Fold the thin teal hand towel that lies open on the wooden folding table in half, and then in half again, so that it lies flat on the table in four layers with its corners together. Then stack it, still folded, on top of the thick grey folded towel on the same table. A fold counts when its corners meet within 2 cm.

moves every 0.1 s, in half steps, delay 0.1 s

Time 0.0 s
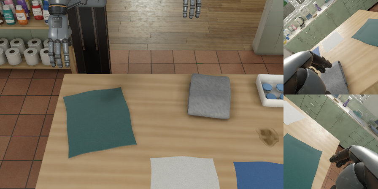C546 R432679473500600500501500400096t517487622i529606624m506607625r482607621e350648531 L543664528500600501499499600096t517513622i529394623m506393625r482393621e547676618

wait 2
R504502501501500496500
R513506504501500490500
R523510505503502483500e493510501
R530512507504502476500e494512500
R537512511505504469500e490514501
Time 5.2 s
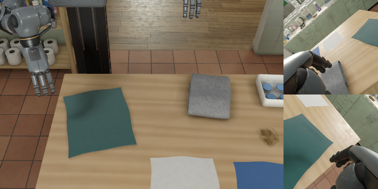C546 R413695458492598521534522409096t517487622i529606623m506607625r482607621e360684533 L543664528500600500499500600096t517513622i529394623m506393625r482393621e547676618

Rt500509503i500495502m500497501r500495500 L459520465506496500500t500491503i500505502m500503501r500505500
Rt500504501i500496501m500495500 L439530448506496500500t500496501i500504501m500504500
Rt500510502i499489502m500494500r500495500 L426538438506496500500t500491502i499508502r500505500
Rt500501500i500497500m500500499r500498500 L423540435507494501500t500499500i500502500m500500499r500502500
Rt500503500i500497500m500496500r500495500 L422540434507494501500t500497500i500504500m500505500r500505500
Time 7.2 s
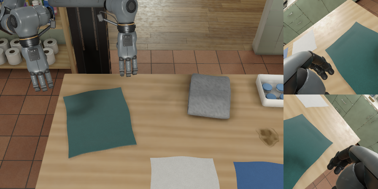C546 R413695458492598520534521409057t517511624i527584625m506585625r484585621e359684533 L483695476496598522485478596060t517491624i527415625m506415625r484415621e518618570

hold
L500498500
L508494500500496500500
L523486500497490500500
R501500501 L540478503496484501500
L555472507493478504500
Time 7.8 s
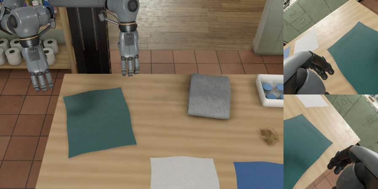C546 R413695458492598520534521409059t517509624i527585625m506585625r484585621e359684533 L486693476495598520481479596060t517491624i527415625m506415625r484415621e519618571

L568466511492472506500e533498541
L578466515492466509500e534502548
L584466518490462513500e540510553
L585472525490458516500e547522558
L584478529490456518500e550532560
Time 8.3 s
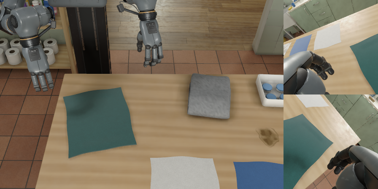C546 R413695458492598520535522409059t517509624i527585625m506585625r484585621e360684533 L504685479483598509456484588060t517491624i527415625m506415625r484415621e528619583

L577490531490456524500e551546559
L567502529490458527500e550560552
L557514522492464526500e547572544
L548522511493472524500e541586529
L542532500493480518500e534596514
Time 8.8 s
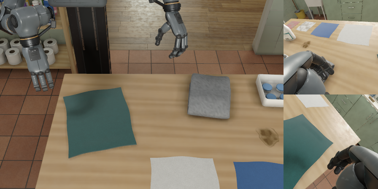C546 R413695458492598520535521409059t517509624i527585625m506585625r484585621e360684533 L523683486462592488428479566060t517491624i527415625m506415625r484415621e542634599

L532538484493490513500e525604494
L524546473494500503500e515604479
Re499500501 L510552462496508496500e503606460
L490558451499514490500e491604443
L466556441500520486500e478596431
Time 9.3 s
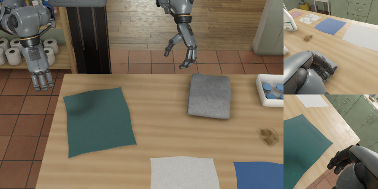C546 R413695458492598520534521409059t517509624i527585625m506585625r484585621e359684533 L531694481455587481426476563060t517492624i527415625m506415625r484415621e548662596

L442550437500524483500e467580420
L419542437500528480500e458566417
L403528438498530479500e451552418
L394518443498530476500e446538418
L389508450498528476500e443528424
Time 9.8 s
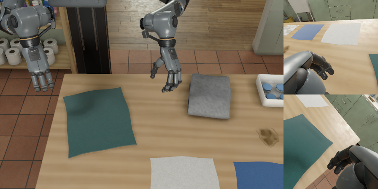C546 R413695458492598520534521409059t517509624i527585625m506585625r484585621e359684533 L513707464466594491441486579060t517492624i527415625m506415625r484415621e538683574

L392498458497528477500e443518430
L402492465496526479500e447512442
L415488475494520480500e454504452
L429488481494516483500e462502462
L446488486496512487500e470500473
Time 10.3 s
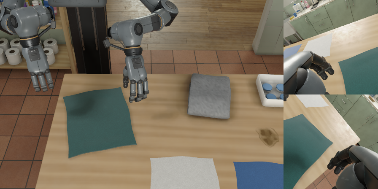C546 R413695458492598520534521409059t517509624i527585625m506585625r484585621e359684533 L486707453485599496461498592060t517492624i527415625m506415625r484415621e524687555

L466492492499508493500
L486496497499504499500
hold
hold
L501500501500500500500
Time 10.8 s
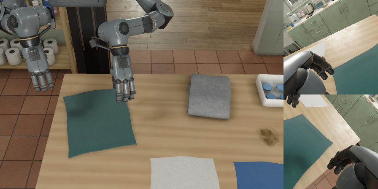C546 R413695458492598520534521409059t517509624i527585625m506585625r484585621e359684533 L478705451491599494467502594060t517492624i527415625m506415625r484415621e519687551

hold
R507510493499502499500 L499506501
R523526483494506494500 L500516500
R535542473491510492500 L500526500
R544550467489512492500 L500532500
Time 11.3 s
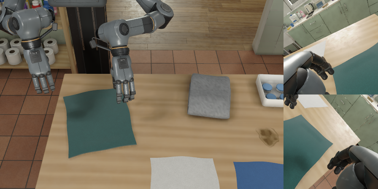C546 R416698456495598519533519408059t517509624i527585625m506585625r484585621e361685534 L478707451491599494467503594060t517492624i527415625m506415625r484415621e519688551

R546554464487514490500 L500534500
R546556464486514489500 L500534500
R546556464484514490500e520512506 L500532500
R548556466486512492500e513500501 L501534501
R544558470486510492500e510498499 L500540500
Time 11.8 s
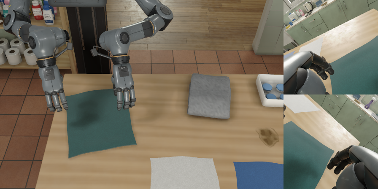C546 R428712446505600508522506403059t517509624i527585625m506585625r484585621e368689535 L478716451491599494467502594060t517492624i527415625m506415625r484415621e519691553

R534564474489510492500e511504503 L500548500
R521562481491506494500 L499552501
R508552491 L500548500
R503536500 L500532500
L500514503
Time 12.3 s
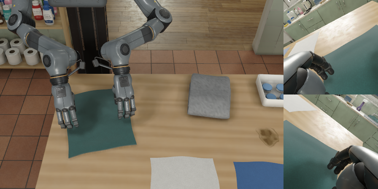C546 R436728440510599499516498401059t517509624i527585625m506585625r484585621e371690536 L478728451491599495467502594060t517492624i527415625m506415625r484415621e518696556

R499502501 L499502501
hold
hold
R500502500 L500502500
R500504500 L500504500
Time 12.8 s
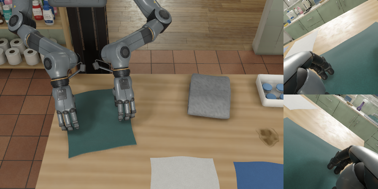C546 R436730440510599499516497401059t517509624i527585625m506585625r484585621e371691536 L478730451491599494467502594060t517492624i527415625m506415625r484415621e518697556

R500506500 L499506501
R500508500 L499506501
R501508501 L499508499
R501506501 L499508499
R500506500 L500506500
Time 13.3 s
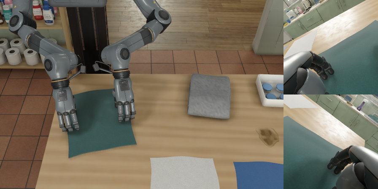C546 R437732440510599499516497401059t517509624i527585625m506585625r484585621e372692537 L478732451491599494467502594060t517492624i527415625m506415625r484415621e518697556

hold
Rt500499500
R501506499
hold
R500506500
hold
R500508500 L500506500
L500508500
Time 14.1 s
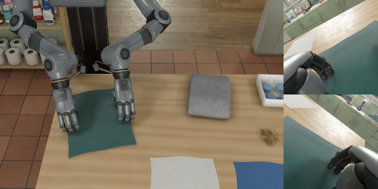C546 R437732440510599499516497401060t516509624i527585625m506585625r484585621e372691536 L478732451491599494467503594060t517492624i527415625m506415624r484415621e518697556

hold
R500510500
Rt501499500
hold
Lt500500499
Rt501498500
Rt500504500i500495500m500495500r500495500 L500510497t500495500i500505500m500505500r500505500
Rt500505500 Lt500493500
Ri500495500m500495500r500495500 Lt500493501i500505500m500505500r500505500
Rt500505500i500495500m500495500r500495500 L501510499i500505500m500505500r500505500
Ri500495500m500495500r500495500 Lt500495500i500505500m500505500r500505500
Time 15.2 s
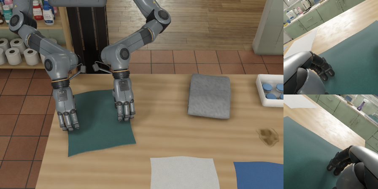C546 R437732441510599499516497401053t516510624i527579625m506581625r484580621e372692537 L478732451491599494467503595052t516488623i527420625m506419624r484420621e517698556

R500512497t501505500i500495500m500495500r500495500 L501512499i500505500m500505500r500505500
Rt501505500i499495500m500495500r500495500 Li500505500m500505500r500505500
Ri499494500m500495500r500495500 Lt500495500i500505500m500505500r500505500
Rt500506500i499494500m500495500r500495500 Li500505500m500505500r500505500
Ri499494500m500495500r500495500 Lt501495500i500505500m500505500r500505500
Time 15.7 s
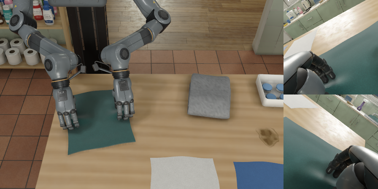C546 R437732441510599499516497401044t516512623i526571625m506574625r485572621e372692537 L477732451491599494467503595042t516486623i526428625m506426624r485428621e517698556

Rt500506500i499494500m500495500r500495500 Lt501494500i500505500m500505500r500505500
Rt500506500i499494500m500495500r500495500 Li500505500m500505500r500505500
Rt501507500i499494500m500495500r500495500 Lt500494500i500505500m500505500r500505500
Ri499494500m500495500r500495500 Lt500494500i500505500m500504500r500505500
Rt500507500i499493500m500495500r500495500 Lt500493500i500505500m500504500r500505500
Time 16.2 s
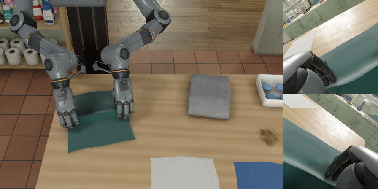C546 R437732441510599499516497401031t516516624i525562625m506566625r486564621e372692537 L477732451491599494467503595032t517482624i525436625m506433624r486436621e517698556

Rt500507500i499493499m500495500r500495500 L503514497t500493500i500505500m500504500r500505500
Rt500508500i499493499m500495500r500495500 Lt500493500i499505500m500504501r500505500
Rt500508500i499494500m500495500r500495500 L503512497t500492500i499506500m500504501r500505500
Rt500509500i500495500m500495500r500495500 Lt500491499i499506499m500505500r501506500
Rt500509500i500495499m500495500r500495500 Lt500491500i499506500m500506500r501506500
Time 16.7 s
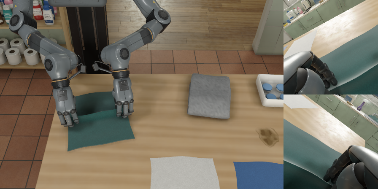C546 R437732441510599499516497401017t517522624i524552625m506559625r487556621e372692537 L477732451491599494467503595018t517476624i524444625m506439625r487443621e517698556

Rt500509499m500495500r500494500 Lt500492500i499505500m500505500r501506500
Rt500510499i500498499m500495500r501494500 Lt500493500i499506499m500505500r501506499
Rt500509499m500495500 L503514497t500491499m500506499
Rt500503500m500495500 Lt500496499m500506500
Rt500502499m500494499 L503514497501500499500m500505500r500502500
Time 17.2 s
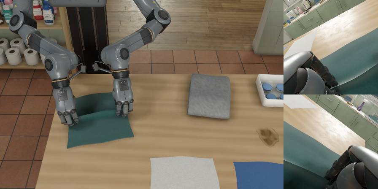C546 R437732441510599498516497401005t517530624i524550625m506552625r487548621e372692537 L477732451491599494467503595006t517470625i524449625m506447625r487451621e517698556

R499512496t501512498i500496499m500498499 L503512497m500505500
Rt502524493i499490496m500496497 Lt501487497i500505498m500502498
Rt504535486i499483492m500493495 Lt502475493i499511496m500505497
Rt504536484i498481491m500491495 Lt504464486i499518492m500508495
Lt504463484i498520491m500509495
